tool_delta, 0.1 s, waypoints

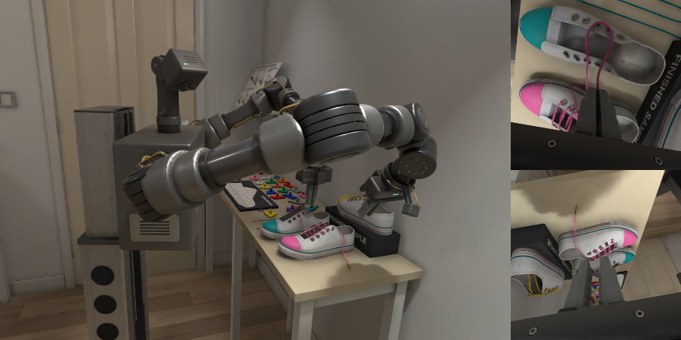R 292 293 767, -23 81 54, -92 0 -40, 12. L 199 364 1032, -5 100 8, 92 1 39, 2. Base. Camera 507, 1 25 97, 100 -4 0

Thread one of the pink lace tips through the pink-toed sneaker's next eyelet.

R499499500500500500500 L476516526499502499498 B500500500
